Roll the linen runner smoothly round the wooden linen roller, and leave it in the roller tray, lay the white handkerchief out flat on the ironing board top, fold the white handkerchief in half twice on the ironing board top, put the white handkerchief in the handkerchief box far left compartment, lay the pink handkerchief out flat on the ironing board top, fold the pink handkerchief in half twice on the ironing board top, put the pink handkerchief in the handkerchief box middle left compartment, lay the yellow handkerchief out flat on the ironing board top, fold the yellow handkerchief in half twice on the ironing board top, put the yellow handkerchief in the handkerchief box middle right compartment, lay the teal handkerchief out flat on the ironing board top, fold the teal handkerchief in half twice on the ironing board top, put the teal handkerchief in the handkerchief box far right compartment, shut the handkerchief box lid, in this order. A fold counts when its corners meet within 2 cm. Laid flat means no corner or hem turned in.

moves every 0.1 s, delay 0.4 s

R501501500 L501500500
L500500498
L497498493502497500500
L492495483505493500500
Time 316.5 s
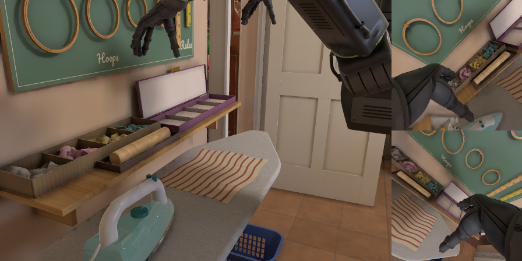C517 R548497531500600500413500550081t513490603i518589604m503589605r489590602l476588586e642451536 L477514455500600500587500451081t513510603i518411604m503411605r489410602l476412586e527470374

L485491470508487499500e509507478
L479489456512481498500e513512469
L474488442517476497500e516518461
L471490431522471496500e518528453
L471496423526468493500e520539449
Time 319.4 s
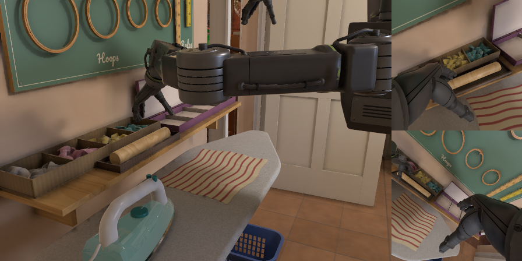C517 R548497531500600500413500550081t513490603i518589604m503589605r489590602l476588586e642450536 L469560492524594522592484465081t513510603i518411604m503410605r489410602l476412586e502518401

hold
L500497501
hold
hold
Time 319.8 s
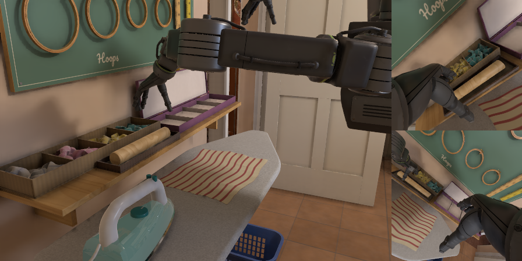C517 R548497531500600500413500550081t513490603i518589604m503589605r489590602l476588586e642450536 L468557497505600504590497457081t513510603i518411604m503410605r489410602l476412586e503507410

hold
hold
hold
L501501499
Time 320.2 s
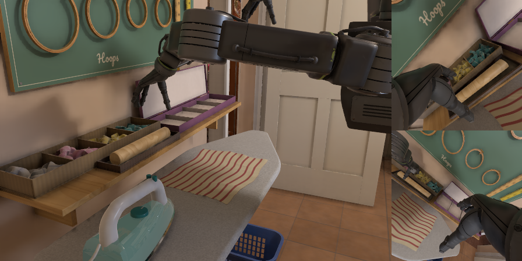C517 R547497531500600500413500550081t513490603i518589604m503589605r489590602l476588586e642450536 L467555497500600500590500456081t513510603i518411604m503410605r489410602l476412586e503504413

L502501498
hold
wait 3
L493511505t500496501i500504501m500504500r500505500l500503502
L486521510500500501500t500490503i500505502m500503501r500506500l500504502
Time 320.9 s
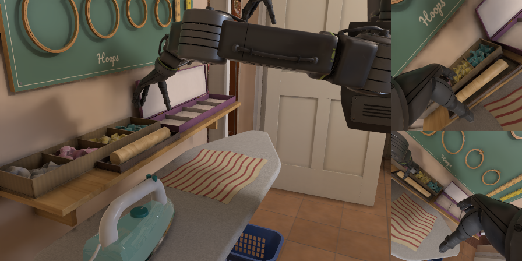C517 R547497531500600500413500550081t513490603i518589604m503589605r489590602l476588586e642450536 L467555497500600500590500456081t513510603i518411604m503410605r489410602l476412586e503504412

L480529514t500499500i500501500m500502500r500502500l500501501
L479530516t500496500i500504500m500505500r500504500l500503502
L481529515t500497500i500505500m500511500r500505500l500506503
L484527514t500493500i500507500m500511500r500507500l501507503
L487525511t500489500i500510500m500511500r500510500l501509503
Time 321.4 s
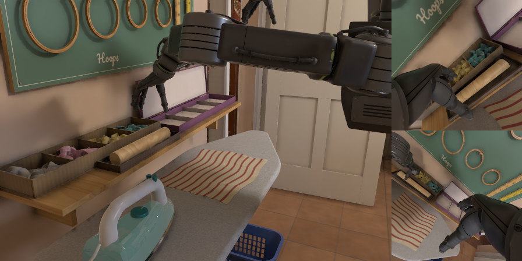C517 R548497531500600500413500550081t513490603i518589604m503589605r489590602l476588586e642450536 L465559499500600500590499456078t513505605i518415605m503413606r490415602l476415588e503506414

L490524508t500489501i500505501m500501500r500506500l500504501
L493523505t501473497i500514500m500506499r500506500l500504501
L496522503t500499500i500503500m500502500
L498521501t500504499
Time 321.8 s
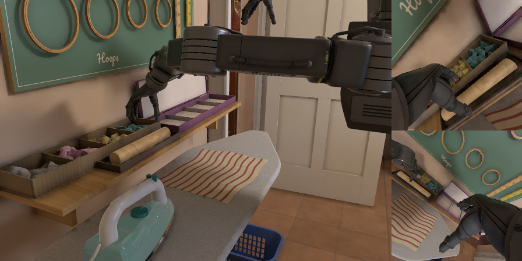C517 R547497531500600500413500550081t513490603i518589604m503589605r489590602l476588586e642450536 L459567504500600499590499456065t513500605i518421605m503424606r490420602l477421590e504512421

L499520501t499509500i500499499m500502500r500503500l500503500
L499520501t500505500i500499500m500500499r500501500l500501500e502508506
L499519501i500499500m500499500l500499500
L499517501m500499500r500499500
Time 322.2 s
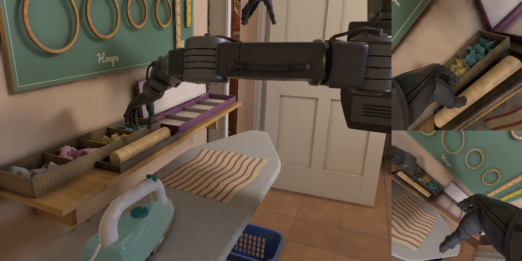C517 R547497531500600500413500550081t513490603i518589604m503589605r489590602l476588586e642450536 L456574505500600499590500455042t513484605i518431606m503429605r490428602l477426592e505516425

L499515500
L500510500
hold
hold
